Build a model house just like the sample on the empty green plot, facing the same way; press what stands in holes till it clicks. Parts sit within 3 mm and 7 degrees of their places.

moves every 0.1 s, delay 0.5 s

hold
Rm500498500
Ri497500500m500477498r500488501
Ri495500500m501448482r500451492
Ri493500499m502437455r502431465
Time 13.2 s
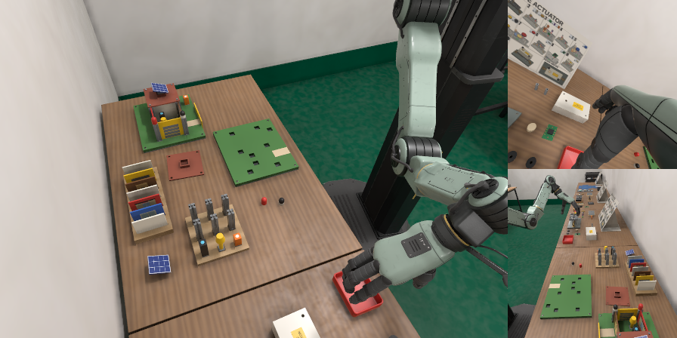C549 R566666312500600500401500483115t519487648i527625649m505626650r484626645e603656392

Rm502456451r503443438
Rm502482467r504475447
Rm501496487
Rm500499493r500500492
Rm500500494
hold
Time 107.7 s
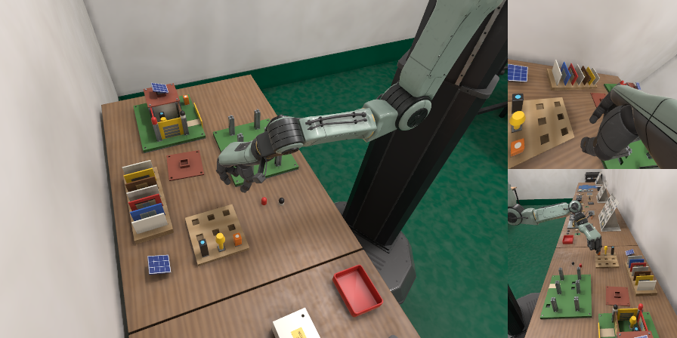C549 R487688393498600501418498557019t520530648i520583650m508552589r487548580e592635415

R493503474500518499500
R493504474500517499500
R492504474500514499500
R493505474499510499500
R495507479499505500500
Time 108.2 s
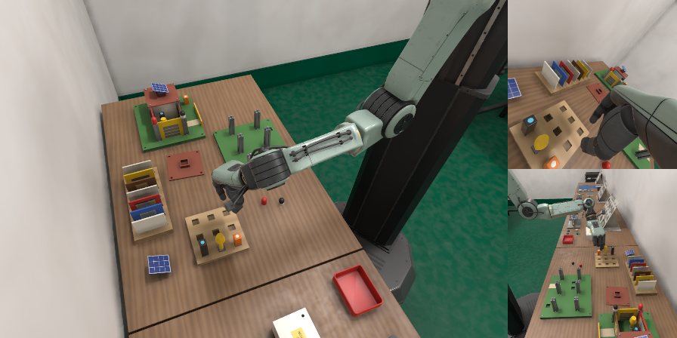C549 R483689377499600500445499584019t520530648i520583650m508552589r487548580e576628401

R496509486
R498506493
hold
hold
hold
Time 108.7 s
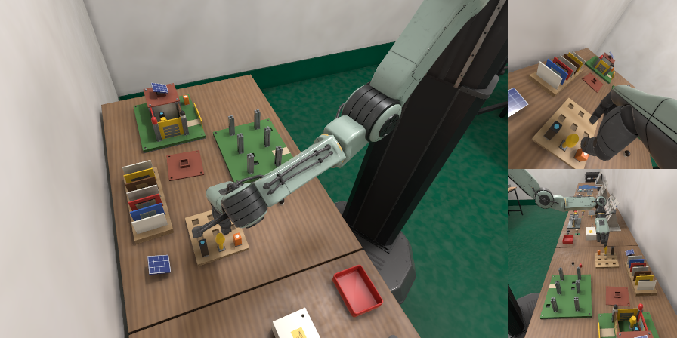C549 R479692364500600500466500594019t520530648i520583650m508552589r487548580e561615386

hold
R500503500
R500507501
R500510501
R500511500
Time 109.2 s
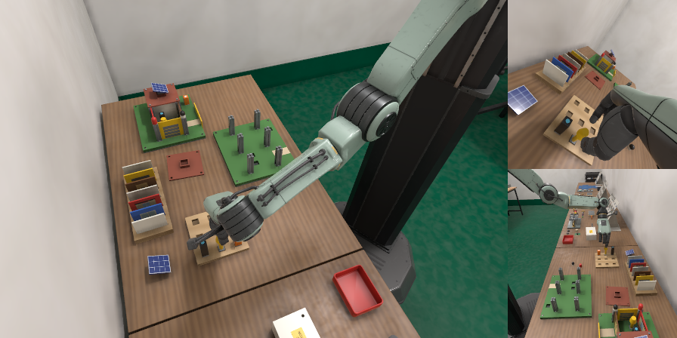C549 R479694361500600500466500594019t520530648i520583650m508552589r487548580e559613384

R500511499
R500511499
R500507500
hold
hold
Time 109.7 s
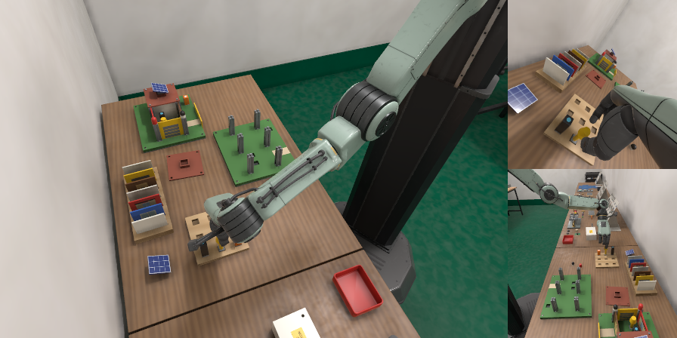C549 R479698362500600500466500594019t520530648i520583650m508552589r487548580e558612383

hold
Rt500501500
Rt500504500i500496500
Rt500504500
Rt500504500i500496500
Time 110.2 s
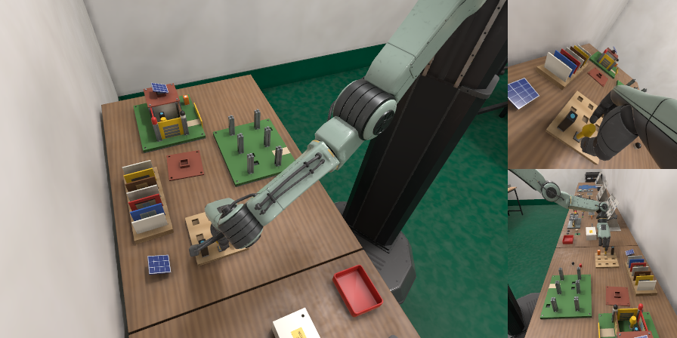C549 R479701362500600500466500594019t520530648i520583650m508552589r487548580e556610382

Rt500503500i500496500
Rt500503500i500496500
Rt499503500i500496500
Rt499503500i500495500
R500498500t500499500i500499500
R500491501t501505499i501495499m500500499r500500499
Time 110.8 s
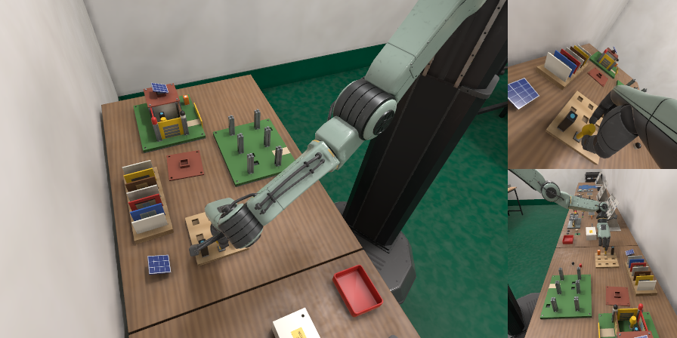C549 R479701362500600500466500594012t520535648i521578650m508552589r487548580e556611382

R501483503500500499500t502511497i502490497m500500496r500500496
R503479510t502515495i502486495
R505480518m500500496r500500496
R507481523t501515496i502486496m500500496r500500497
R509481528500500500500r500500497
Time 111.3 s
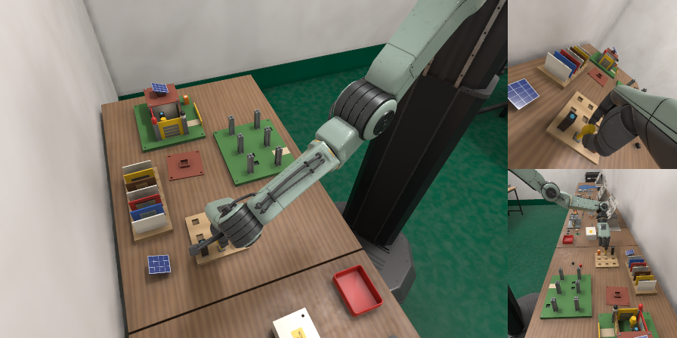C549 R478700362500600500466500594008t519536649i521575650m508553589r487548580e557612383

R511482535m500500496r500501497
R513484542m500500496r500501497
R515484547
R516484549t502514496i502485495m500500497r500501497
R515484550m500501497
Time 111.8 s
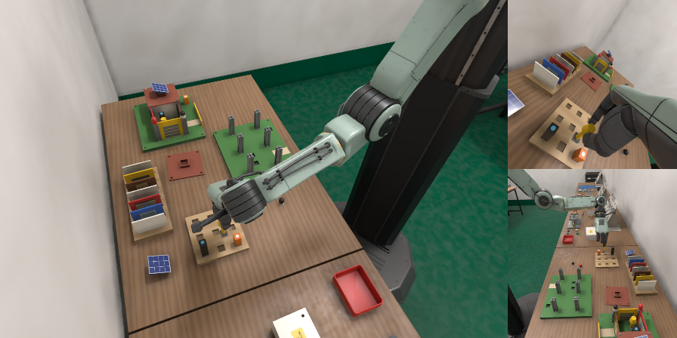C549 R482687374500600499466501594006t519538648i521574650m508553582r487548573e566622393

R515485550
R515485550r500502499
R515485550
R515485550
R515489549
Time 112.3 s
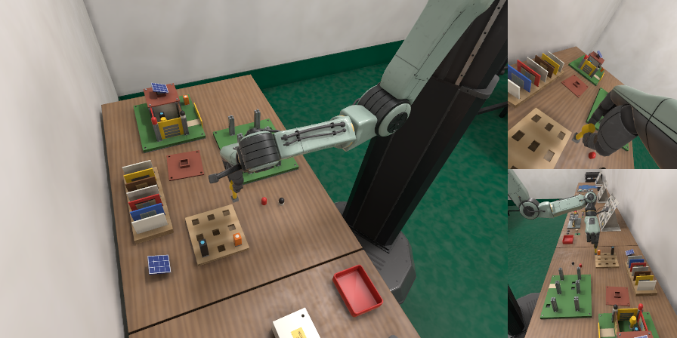C549 R490678399500600499465501594006t520538648i521574650m508554577r487550569e580631409

R515497547
R513508542
R510520534
R508528525
R506533516
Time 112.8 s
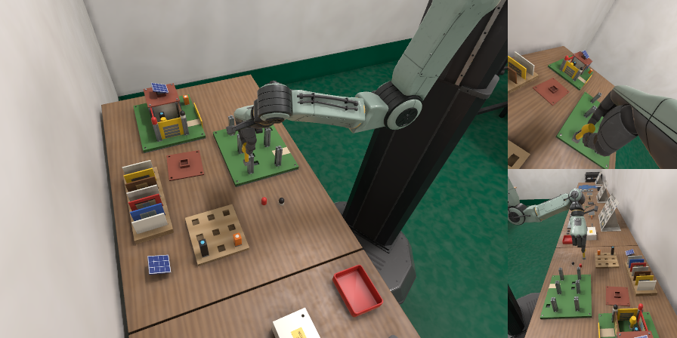C549 R498671424500600499465501594006t520538648i521574650m508554576r487552568e593635419

R503534509
R502533505501500501500
R501529503501500501500
R500523501
R500516500
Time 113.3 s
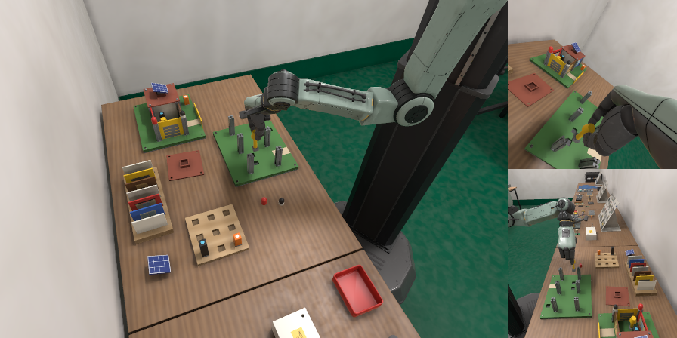C549 R503682441501600499465501594006t520538648i521574650m508554576r487552568e602637423

hold
hold
R500500500
hold
hold
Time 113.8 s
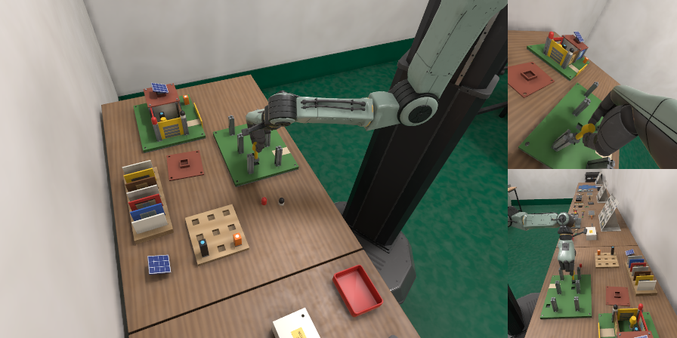C549 R504696443500600500466500594006t520538648i521574650m508554576r487552568e604637423

hold
R501502499501501501500
R502504499503502501500
R501504500
R500503500
R500504500
R500505500
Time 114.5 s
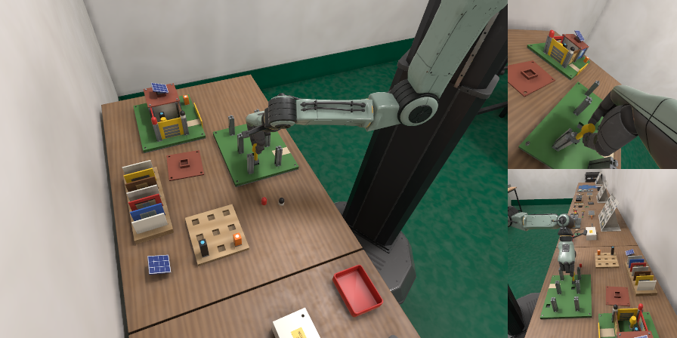C549 R504696443500600500466500594006t520538648i521574650m508554576r487552568e604637423

R500503500
hold
hold
R500503500
R500507500
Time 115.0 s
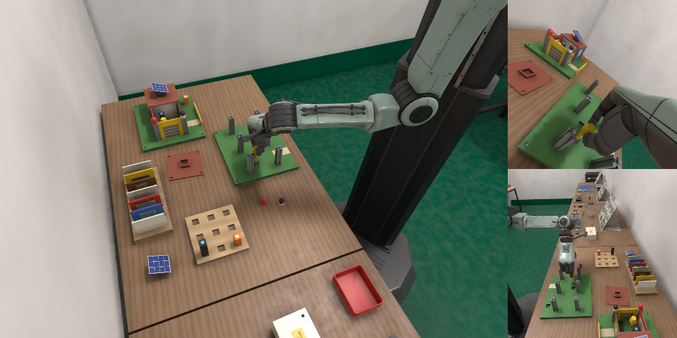C549 R504699442499600503467497594006t520538648i521574650m508554576r487552568e604637423

R500507500
R500506500
R500505500
hold
R500505500
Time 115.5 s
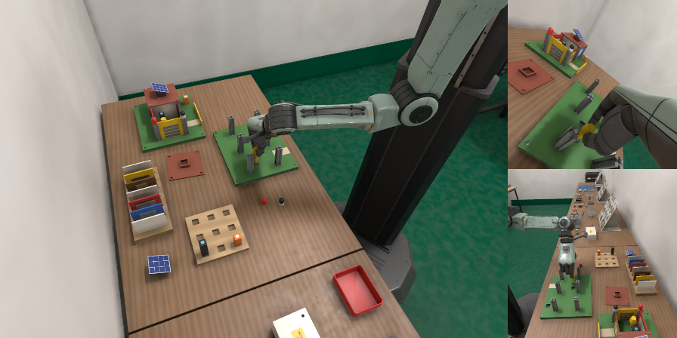C549 R504700442499600503467497594006t520538648i521574650m508554576r487552568e604637423

hold
R501504500
R501501500
R500497500
R500497500
hold
